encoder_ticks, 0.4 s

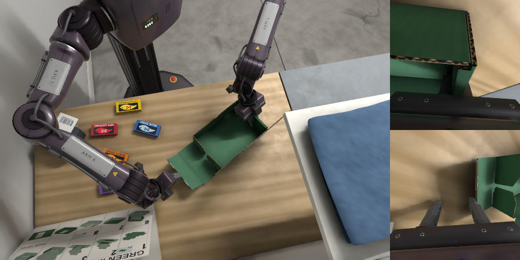R joints 95 62 -115 81 -56 31 119, 516 -321 43, 4 49 -87, 7 87 49, 54. L joints 90 24 -112 93 -54 -27 150, 572 66 21, 48 -4 -88, 8 100 0, 10. Torso joints 753. Base. Camera 679 -382 1054, -23 24 -94, 71 71 1
3123,2755,740,2972,1410,2406,3399,54,3068,2325,776,3105,1431,1739,3760,10,753,0,0,2048

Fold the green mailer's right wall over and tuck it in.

3118,2754,742,2966,1415,2417,3397,54,3058,2321,765,3103,1451,1715,3759,9,752,0,0,2048
